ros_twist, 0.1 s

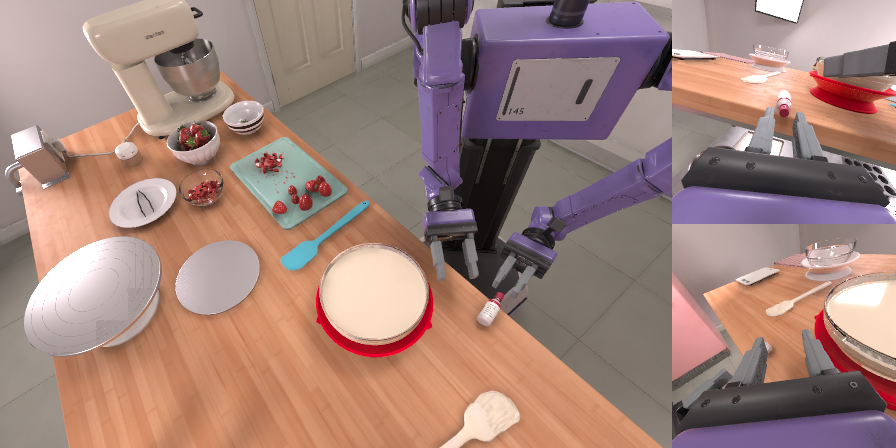R 512 -197 986, 94 16 -31, 17 -99 0, 50. L 490 -84 913, 83 -55 0, -55 -83 0, 28. Camera 883 -318 1593, -61 -17 -78, -15 98 -10

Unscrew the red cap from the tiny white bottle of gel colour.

right_twist: {linear: {x: 0.000, y: 0.000, z: 0.000}, angular: {x: 0.00, y: 0.00, z: 0.00}}
right_gripper: {position: 0.050}
left_twist: {linear: {x: 0.066, y: -0.041, z: 0.003}, angular: {x: 0.00, y: 0.00, z: 0.00}}
left_gripper: {position: 0.028}
